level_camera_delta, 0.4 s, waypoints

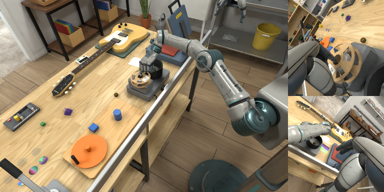R 358 404 806, 0 100 0, -78 0 63, 93, tips 15 -10 122, 24 103 119, 6 105 123, -8 32 79, -18 32 70. L -17 747 837, 0 98 -19, 83 11 55, 33, tips 15 -12 122, 15 -84 123, 6 -36 87, -9 -31 79, -18 -33 71. Camera 1782, -3 75 66, 100 4 0

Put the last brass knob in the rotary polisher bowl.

R500500500t500500500i500500500m500500500r500500500l500500500 L500510501500500500501t500500500i500500500m500500500r500500500l500500500
